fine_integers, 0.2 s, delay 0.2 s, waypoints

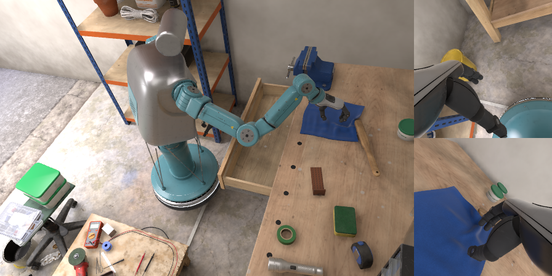R 610 -576 940, 7 -5 -100, 79 -61 9, 47, tips 15 16 124, 22 78 125, 4 77 125. L 244 -47 536, -29 0 -96, -96 0 29, 96, tips 15 12 123, 21 -106 124, 4 -106 125. Camera -52 -1260 1960, 13 64 -76, 90 -39 -17
61031,-57624,93955,27478,13495,647,4661,1505,1586,12421,2159,7757,12525,432,7736,12490,24438,-4711,53599,20636,-20661,-3005,9600,1516,1193,12311,2122,-10562,12425,409,-10616,12531

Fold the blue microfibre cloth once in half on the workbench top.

61026,-57633,93953,27481,13493,643,5691,1505,3586,12421,2289,11000,12159,426,11201,12369,24435,-4707,53640,20687,-20690,-2978,9600,1516,1193,12311,2122,-10561,12426,409,-10615,12531
